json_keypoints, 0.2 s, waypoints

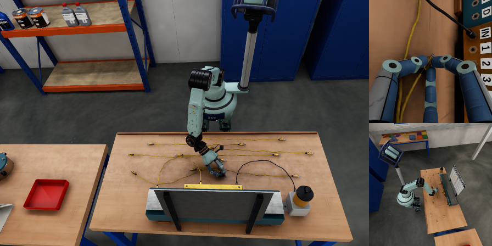R 544 37 24, 56 62 -55, 82 -38 42, 9, tips 0 -13 146, 9 5 144, -12 7 146. Base. Camera 1204 -18 1310, -62 -11 -78, -6 99 -10
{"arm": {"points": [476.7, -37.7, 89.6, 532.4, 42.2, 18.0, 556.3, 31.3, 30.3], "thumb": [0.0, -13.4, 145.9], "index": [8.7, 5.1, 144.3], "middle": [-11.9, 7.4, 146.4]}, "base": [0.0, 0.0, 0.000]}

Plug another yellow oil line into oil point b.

{"arm": {"points": [468.7, -35.8, 89.6, 519.5, 48.2, 19.9, 536.7, 42.5, 28.4], "thumb": [0.0, -11.2, 144.4], "index": [8.8, 5.2, 144.3], "middle": [-9.8, 3.4, 144.8]}, "base": [0.2, 0.0, 0.000]}
